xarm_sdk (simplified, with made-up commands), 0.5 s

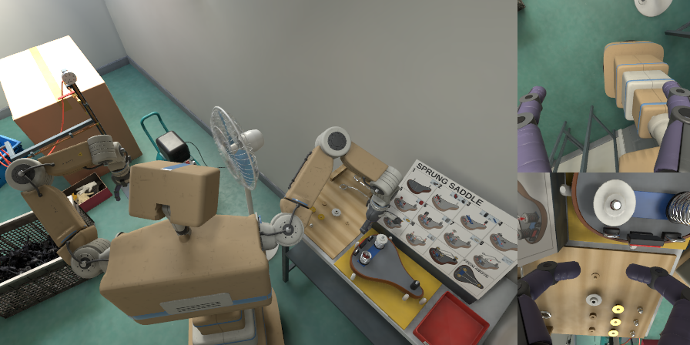R 129 -628 127, 0 -1 -100, -57 82 -1, 45, tips 0 -31 130, 0 30 131. L 331 238 264, 0 0 -100, 0 -100 0, 126, tips 0 75 146, 0 -74 147. Base. Camera -414 -196 1203, 63 -3 -77, -13 -99 -7
right.set_servo_cartesian([129.4, -628.4, 126.6, -179.7, -0.4, -144.9])
right.set_gripper_position(305)
right.move_thumb(0.0, -31.5, 130.2)
right.move_index(0.0, 30.4, 130.7)
left.set_servo_cartesian([331.1, 238.4, 263.8, -179.8, 0.1, 0.0])
left.set_gripper_position(850)
left.move_thumb(0.0, 74.6, 146.0)
left.move_index(0.0, -74.1, 146.5)
base.move(0.0, 0.0, 0.0)

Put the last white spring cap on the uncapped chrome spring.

right.set_servo_cartesian([252.4, -561.9, 79.3, -179.9, -0.1, -140.2])
right.set_gripper_position(306)
right.move_thumb(0.0, -31.7, 130.2)
right.move_index(0.0, 30.6, 130.7)
left.set_servo_cartesian([331.2, 238.2, 263.8, -179.9, 0.1, 0.0])
base.move(0.0, 0.1, 0.0)
